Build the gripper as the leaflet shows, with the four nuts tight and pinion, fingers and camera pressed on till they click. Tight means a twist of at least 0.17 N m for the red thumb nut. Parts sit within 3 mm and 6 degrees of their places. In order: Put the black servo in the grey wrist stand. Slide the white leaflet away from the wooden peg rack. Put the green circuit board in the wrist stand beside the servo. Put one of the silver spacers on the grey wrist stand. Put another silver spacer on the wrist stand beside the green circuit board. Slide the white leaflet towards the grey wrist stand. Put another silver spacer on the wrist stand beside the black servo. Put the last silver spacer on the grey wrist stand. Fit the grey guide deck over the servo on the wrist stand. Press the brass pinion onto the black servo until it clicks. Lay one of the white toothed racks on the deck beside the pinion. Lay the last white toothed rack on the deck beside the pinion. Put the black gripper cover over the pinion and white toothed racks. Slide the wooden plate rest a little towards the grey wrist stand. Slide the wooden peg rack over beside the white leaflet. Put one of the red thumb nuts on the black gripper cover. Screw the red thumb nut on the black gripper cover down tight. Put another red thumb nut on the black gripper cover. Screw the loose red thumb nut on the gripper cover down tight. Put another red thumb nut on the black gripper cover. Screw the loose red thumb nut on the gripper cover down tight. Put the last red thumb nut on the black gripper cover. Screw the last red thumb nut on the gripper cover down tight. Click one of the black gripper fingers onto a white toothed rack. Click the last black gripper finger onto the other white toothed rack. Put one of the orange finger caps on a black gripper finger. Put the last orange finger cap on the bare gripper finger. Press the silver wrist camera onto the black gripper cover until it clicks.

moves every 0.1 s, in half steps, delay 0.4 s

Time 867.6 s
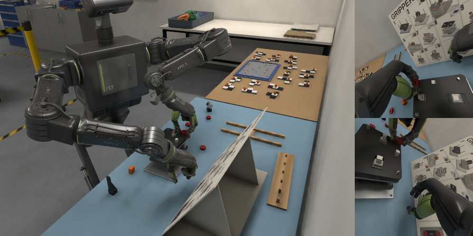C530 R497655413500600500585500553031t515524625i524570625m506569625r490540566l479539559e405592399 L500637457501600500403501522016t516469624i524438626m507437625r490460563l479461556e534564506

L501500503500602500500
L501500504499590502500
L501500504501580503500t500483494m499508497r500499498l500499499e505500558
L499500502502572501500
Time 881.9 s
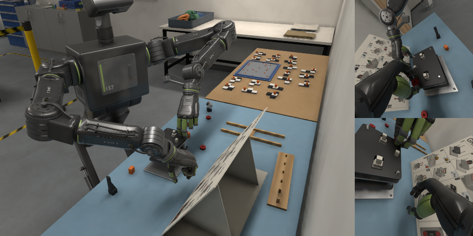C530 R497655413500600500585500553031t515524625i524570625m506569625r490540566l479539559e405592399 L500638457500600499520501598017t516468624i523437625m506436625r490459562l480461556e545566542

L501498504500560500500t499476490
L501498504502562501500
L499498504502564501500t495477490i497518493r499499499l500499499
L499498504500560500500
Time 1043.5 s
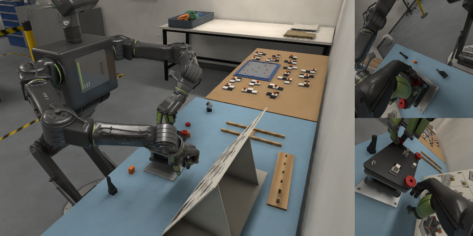C530 R498655424501600500558499582029t515525625i524569626m506569626r490540566l479539560e412598403 L485637466500600499583500556017t517469624i524437626m506437625r490457556l478458551e497592550

Lt499498500i499502500m500501500
Lt500502500i499498500m500498500
Lt500504500i500496500m500496500
Lt499504500i500495500m500495500
hold
Lr500502502l500501502
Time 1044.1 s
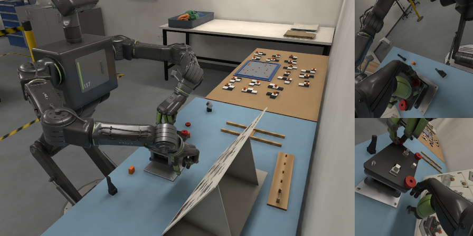C530 R498655424501600500558499582029t515525625i524569626m506569626r490540566l479539560e412598403 L484637466500600499583500556019t517471625i523436626m506437625r490457556l478458551e497592550

Lt499501500r500501504l501503503
Lr500502507l501502505
L499496502t499501500l500501503
L499494502501494498500m500499500r500501503l500500502
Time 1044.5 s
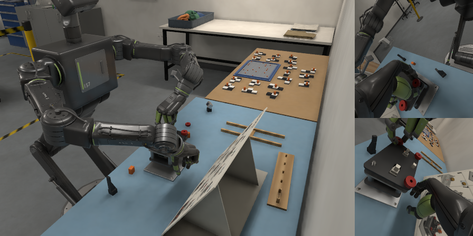C530 R498655424501600500558499582029t515525625i524569626m506569626r490540566l479539560e412598403 L484637466500600499583500555027t517474625i523431626m506432625r490457556l478459551e497592550

L499494502501478498500r500500502l500500502
L499494502500458500500r500500502
L499492504498440499500e506482546
L499494504498428499500r500500502l501500502e505470550
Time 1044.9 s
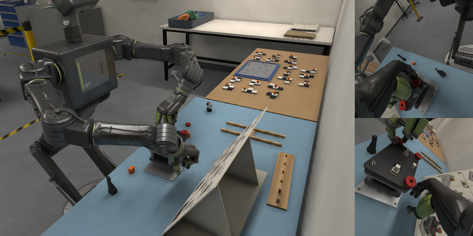C530 R498655424501600500558499582029t515525625i524569626m506569626r490540566l479539560e412598403 L485637466501600500582500557028t516475624i523431626m506432625r490459563l478461556e497591550

L497498503500422500500
L497502503499426502500
L497504501497440501500r500501501l500500501
L497504501497458501500t499495500i501507499m500505500
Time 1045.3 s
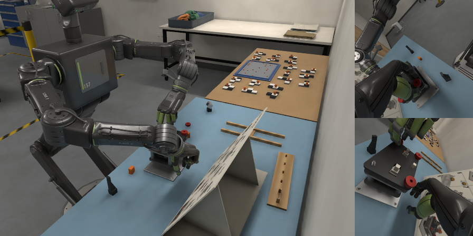C530 R498655424501600500558499582029t515525625i524569626m506569626r490540566l479539560e412598403 L485636466502600500552499586029t516475624i523431626m506431625r490459565l478461558e498587560

L497502501500478500500
L497500501t500495500
Lt500495500i499500500m500505500
Lt501500500m500505500
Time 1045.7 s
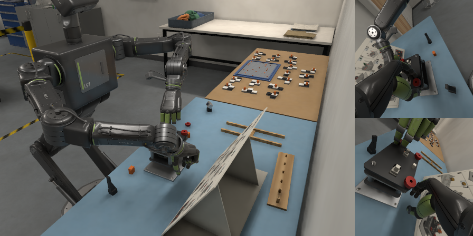C530 R498655424501600500558499582029t515525625i524569626m506569626r490540566l479539560e412598403 L485637466501600499509501600027t515475625i523432626m506432625r490460566l479461559e498582565

Lt500498500i499502500m500501500
Lt501490497i499507498m500504498r500500498l500500499
Lt501483494i499510497m500507496r500500497l501500497
Lt502483494i499510497
Lm500507497r500500497
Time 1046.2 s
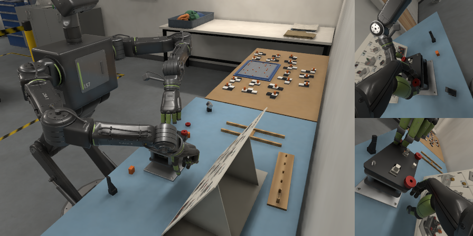C530 R498655424501600500558499582029t515525625i524569626m506569626r490540566l479539560e412598403 L484637466501600500506500600019t515470625i524435626m506436626r490460566l479461559e498582564

L497498501500504500500r500500497l501499497
L497498501500516500500
L499498504500532500500r500500497
L499498504500548500500r500500497l500500498
L501498504500558500500i498510497m499508497l500500498
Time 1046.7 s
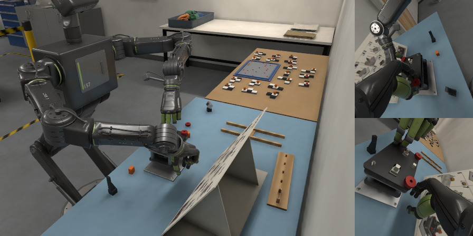C530 R498655424501600500558499582029t515525625i524569626m506569626r490540566l479539560e412598403 L485637466501600500507500600017t515469624i524436625m506437625r490460562l479461556e498582564

L501498504500562500500t499483494i498512496m499509496r500499497l500500498e500522473
L499498504500562500500t497481493i498514495m500509496l500499498
L499498502500562500500t496480493i498515495
L499498502500558500500t495480493r499499499
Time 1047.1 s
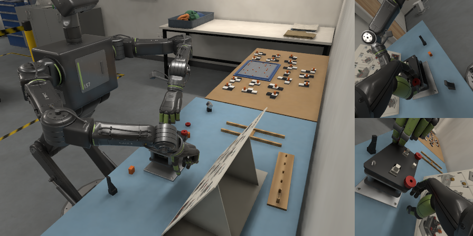C530 R498655424501600500558499582029t515525625i524569626m506569626r490540566l479539560e412598403 L485637466501600500539500592016t518468624i524435626m506438625r490460559l479460553e498587562

L499498504500548500500l500499499
L499498504500536500500t494480493r500498499
hold
L498496506501506498500t493480493
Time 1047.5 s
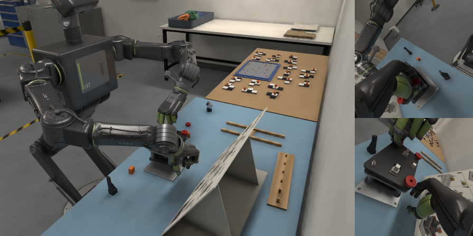C530 R498655424501600500558499582029t515525625i524569626m506569626r490540566l479539560e412598403 L485638466501600499575500566015t520467624i524435626m506439624r490459557l479459551e498591554

hold
Lt492480492r499499500
Lt494487496i499510497m500505498
Lt499497499i500502499m500501499r500501500
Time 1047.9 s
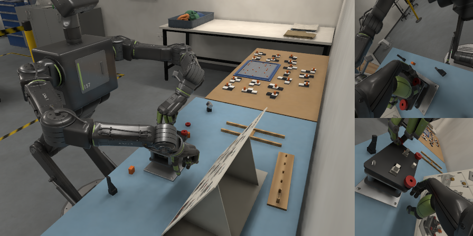C530 R498655424501600500558499582029t515525625i524569626m506569626r490540566l479539560e412598403 L485638466501600499585500553015t520467624i524435626m505439624r490457556l478458551e497592550

Lt500502500i500498500m500498500r501501500
Lt500504500i500497500m500496500
Lt500505500i500496500m500496500
hold
L499498502t500502500i500499500
hold
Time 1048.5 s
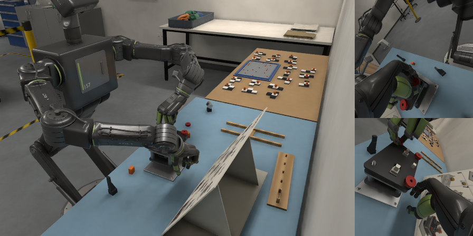C530 R498655424501600500558499582029t515525625i524569626m506569626r490540566l479539560e412598403 L485637466501600499585500553020t520469624i524432626m505436625r491458556l478458551e497592550

hold
hold
L497496501500494500500
L496492501500478500500e503490518
L496492501500458500500t498501500m501499500r499501502l500500502e506480535
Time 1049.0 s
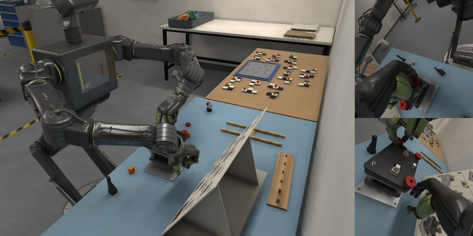C530 R498655424501600500558499582029t515525625i524569626m506569626r490540566l479539560e412599403 L485637466501600499585500553026t520473624i524430626m505433625r491458556l478458551e497592550

L497492503500436500500t497502500r499502506l500501503e506478546
L499494504500424500500t496502501m501498501l501502506
L497496503498420499500l500501503
L497502503497424501500t498501500i500501500r500500502l501502503
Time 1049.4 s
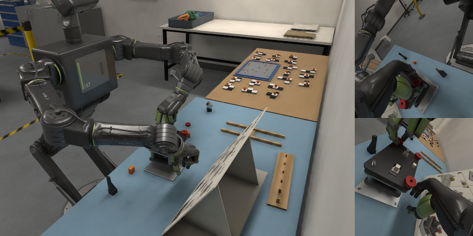C530 R498655424501600500558499582029t515525625i524569626m506569626r490540566l479539560e412598403 L485636466501600500575500566026t520473624i524430626m505433625r491458556l478458551e498589554

L497504501499438502500r500500502l501501503
L497504501499456502500t499493500i499506500m500505500r500500504l501501504
L497502501500476500500t499495500l500500503e499484497
L497500501t500495500i500506500m500506500
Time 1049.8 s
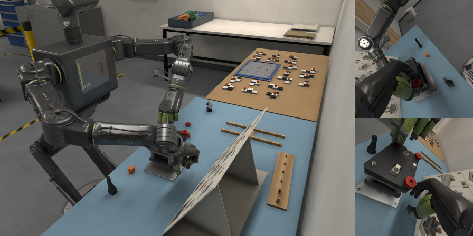C530 R498655424501600500558499582029t515525625i524569626m506569626r490540566l479539560e412598403 L485636466501600500527500596029t516475625i524431626m506431626r490460562l478460556e498583564

Lt500495500i500501500m500506500
Lt500497499i500503499m500502499
Lt501486496i499507498m500506497r500500498l500500498
Lt502479492i498511496m500509495r500500497l501500497
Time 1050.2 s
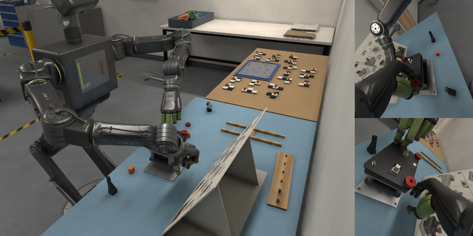C530 R498655424501600500558499582029t515525625i524569626m506569626r490540566l479539560e412598403 L484637466501600500506500600020t515471625i524435626m506435626r490460566l479461559e498579564

Lt502480493
Li498511497m499510496r500500497l501499497
Lr500500497
L499498502500504500500l501500498
L499498502500516500500r500500497l500500498
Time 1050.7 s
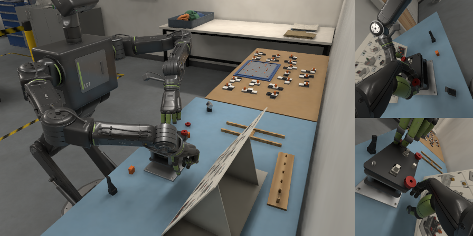C530 R498655424501600500558499582029t515525625i524569626m506569626r490540566l479539560e412598403 L484637466501600500506500600016t515468624i524436625m507437625r490460563l479461557e498579564

L499498502500532500500
L499498502500548500500r500499497l500500498
L501498504500558500500
L499498504500562500500t499481493i498513495r500499498l500499498
L499498504500562500500t497479492i498515495m501510496r500499498
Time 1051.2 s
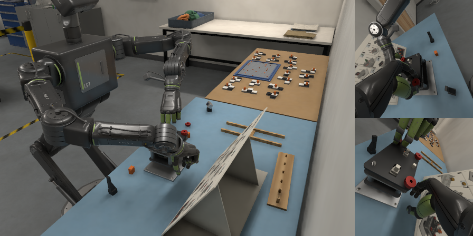C530 R498655424501600500558499582029t515525625i524569626m506569626r490540566l479539560e412598403 L485637466501600500515500599016t515468624i524436626m505437625r490460560l479460554e498581564

L499498504500562500500t495476491i498518494e497516457
L499498504501560498500t494475490m501511495r500499499l500499499
L497498503501550498500t493475490i497519493r499499499
L494498505500536500500m500509496
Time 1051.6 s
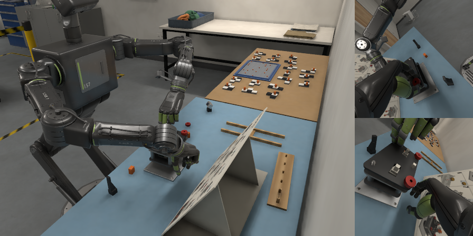C530 R498655424501600500558499582029t515525625i524569626m506569626r490540566l479539560e412598403 L485638466501600500554500584015t521467624i524435626m505439625r490459557l479460552e498588559

L494496506500520500500m500507496r500499499
L495496509
Lt504475490i496521493m500507497r500499500
Lt510480492i496522492
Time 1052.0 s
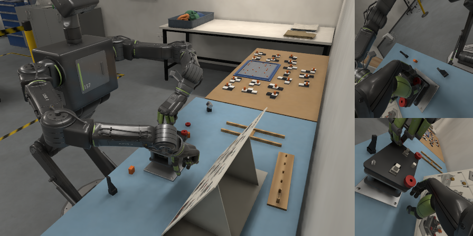C530 R498655424501600501558499582029t515525625i524569626m506569626r490540566l479539560e412599403 L486638465501600499582500557013t516466624i525434626m506442624r490458556l478459551e497590550

Lt507487496i498515496m500503499
L496496511503500499500t502497499i500503499m500500499
Lt500501500i501498500m500498500
Lt500503500i500496500m500496500
Lt501508500i500494499m500493499r500501501l500500501
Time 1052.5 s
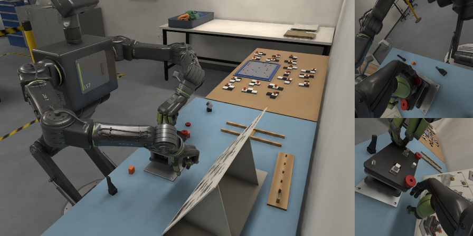C530 R498655424501600501558499582029t515525625i524569626m506569626r490540566l479539560e412598403 L485638465501600499585500553008t507462622i524435626m505444624r490457556l478459551e497590549

Lt505511501i499495499m501490500r500502504l500501503
Lt508512502i499499500m501490501r500501504l501503504
Lt507507502i500502500m502492502r500503504l501502505
Lt504502501i500503500m501496501r500501506l501501503
Lm501501501
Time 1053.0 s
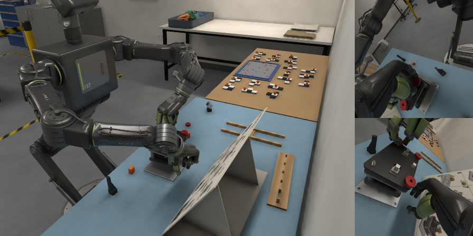C530 R498655424501600500558499582029t515525625i524569626m506569626r490540566l479539560e412598403 L485637466501600499585500552022t508470622i524429625m505436623r490458557l478459552e497590550

L497496501500494500500l500500502
L495492503500478500500m500502500r500500502
L493492502500458500500
L495492503500436500500r500500501l501500502e508478549
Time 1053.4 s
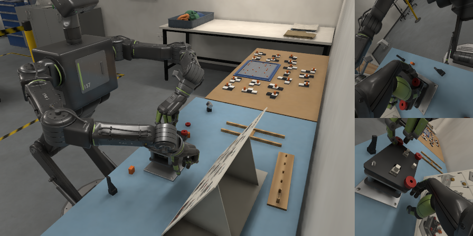C530 R498655424501600500558499582029t515525625i524569626m506569626r490540566l479539560e412599403 L485637466501600499585500553031t515476624i524431625m507429625r490460564l479461556e497590550

L497494503500424500500e505464552
L497498503498422499500
L497502503498426499500
L497502501498438499500
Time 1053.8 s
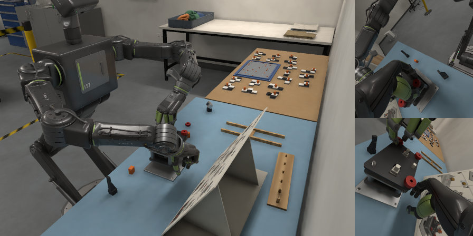C530 R498655424501600500558499582029t515525625i524569626m506569626r490540566l479539560e412598403 L484636466501600500565499576029t515475624i524431625m507431625r490460566l478461558e498587557

L498504499499454502500t500496500i500505500m500505500
L497504501499476502500
L497500501500492500500i500505500m500505500
Lt500497500i500505500m500505500
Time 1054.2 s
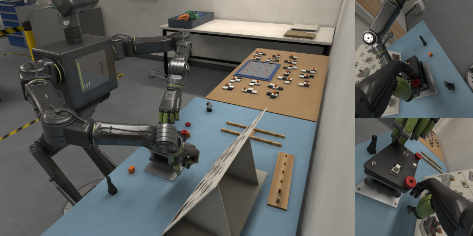C530 R498655424501600500558499582029t515525625i524569626m506569626r490540566l479539560e412598403 L484637466501600500517500599029t515475624i524431625m507431625r490460566l479461559e498579564

Lt500497500i500506500m499500500
Li500501500
Lt501495499i499504499m500504498
Lt502486496i498508497m500510497r500500497l500499498
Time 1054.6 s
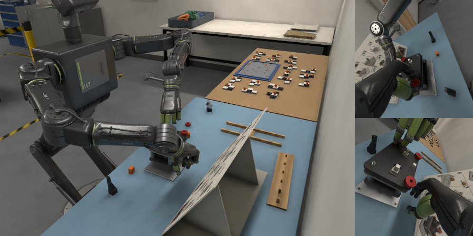C530 R498655424501600500558499582029t515525625i524569626m506569626r490540566l479539560e412598403 L484637466501600500506500600021t515472624i524436626m507435626r490460566l479461559e498578564

Lt502481494i498512496m500512496l500500497
Lr500500497l501500497
L499500504500502500500t502481493r500500497l501500498
L499500504500516500500t502480493m499511495r500500497l501499498
L499498504500530500500t503479492i497512496l500500498
L499498504500546500500t503477491i497513495m500513494r500500497l500500498
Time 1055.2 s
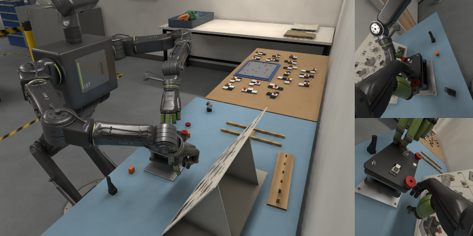C530 R498655424501600500558499582029t515525625i524569626m506569626r490540566l479539560e412598403 L484637466501600500506500600016t515469624i524438625m506437625r490460564l479461557e498578564

L501498504500556500500t502476490i497515494l500500498
L501498504500560500500t500476491r500499497l500499498
L498498506500562500500t497477491i498517494l500499498e501526465
L498498506502564501500
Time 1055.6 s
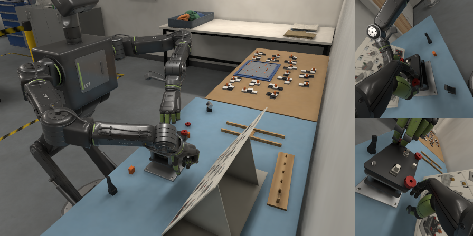C530 R498655424501600500558499582029t515525625i524569626m506569626r490540566l479539560e412598403 L484637466501600500522500598016t517468624i524437626m505437625r490460561l479460555e498582564

L498498506502562501500t492478491i498519493r500499498l500499499
L501498504500550500500t491479491i497515494l500499499
L503498503500536500500
L506498500499520497500t490479491i498509497m499514494r499498499
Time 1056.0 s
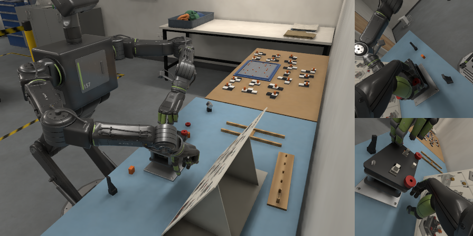C530 R498655424501600500558499582029t515525625i524569626m506569626r490540566l479539560e412598403 L485638466501600499562500578014t523466623i524436626m506438625r490459558l479460552e498588557

hold
Lt489480492
L507496498
Lt492487495i498506498m500511496
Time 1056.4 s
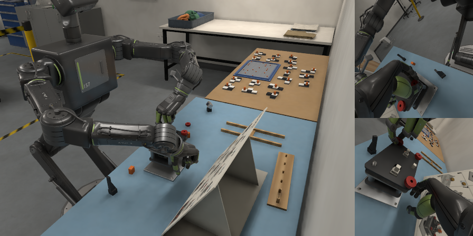C530 R497655424501600500558499582029t515525625i524569626m506569626r490540566l479539560e412598403 L484638467500600499585500553011t522465623i523442624m507437625r490458556l478458551e497590550

Lt498496499i499501500m500503499
L507496498501498498500t500501500i500498500m500499500
Lt500503500i500497500m500497500
Lt499506500i500495499m500496499
Lt495508501i500493500m501496499r500501502l500501501
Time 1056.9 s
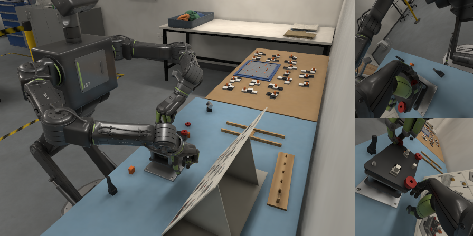C530 R498655424501600500558499582029t515525625i524569626m506569626r490540566l479539560e412598403 L484638467500600499586500552011t522465623i524441625m505436626r490457556l478458551e497590550

Lt494507501i499493500r500502506l501502505
Lt494505501i499494500m501499500r500502504l500502504
Li499498501r500501507l501502504
Li500501500r500501505l501502503
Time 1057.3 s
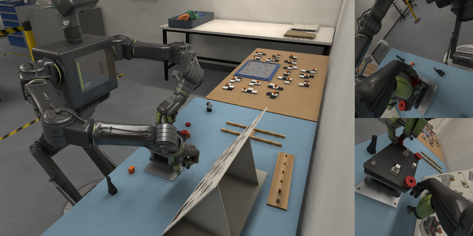C530 R498655424501600500558499582029t515525625i524569626m506569626r490540566l479539560e412598403 L485638467500600500585500552022t522470623i524434625m505432625r490457556l478459551e497590550

L497496501500496500500l501501503
L498494499500478500500t499500500m500501500r500500502e503486518
L496492499500458500500r500500501
L497492501500440500500r500500501l500499501
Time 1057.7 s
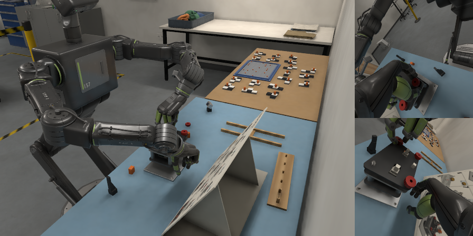C530 R498655424501600500558499582029t515525625i524569626m506569626r490540566l479539560e412598403 L485637466501600500585499552030t516475624i523430625m506430625r490459564l479462556e497590550

L499494504498426499500
L497496503498422499500
L497500503500424500500l500500501e499456531
L497504501499436502500
